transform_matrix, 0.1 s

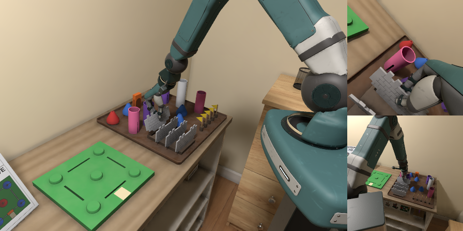R 431 -330 88, -24 6 -97, 81 -54 -23, 0, tips 15 39 124, 21 55 126, 4 55 125. Base. Camera 402 454 557, -4 -86 -51, -100 -1 9
matrix: 0.533 0.812 -0.236 0.431 0.842 -0.536 0.058 -0.330 -0.080 -0.229 -0.970 0.088; gripper: 0.000; thumb: 0.015 0.039 0.124; index: 0.021 0.055 0.126; middle: 0.004 0.055 0.125
base: 0.000 0.000 0.000

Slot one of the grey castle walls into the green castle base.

matrix: 0.526 0.817 -0.236 0.432 0.847 -0.529 0.056 -0.327 -0.080 -0.230 -0.970 0.090; thumb: 0.016 0.046 0.122; index: 0.021 0.051 0.124; middle: 0.004 0.053 0.124
